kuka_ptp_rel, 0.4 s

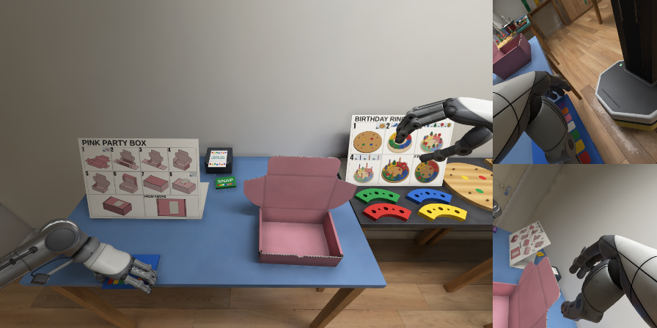R joints 94 116 -108 119 -9 37 93, 487 -352 1217, 27 39 -88, 50 72 47, 48, tips 13 19 134, 25 83 135, 7 83 135, -11 84 131. L joints -1 66 -20 121 94 -73 -65, 360 352 811, -9 1 -100, 11 99 0, 104, tips 7 25 126, 25 -127 126, 6 -128 126, -11 -128 122. Torso joints 772. Base. Head 0 41. Camera 138 0 1478, 75 0 -66, 0 -100 0

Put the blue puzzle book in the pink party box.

R: GRIP(48.1)
L: PTP_REL {A1 -0.04, A2 -0.08, A3 0.20, A4 -0.10, A5 -0.10, A6 0.36, A7 0.79}
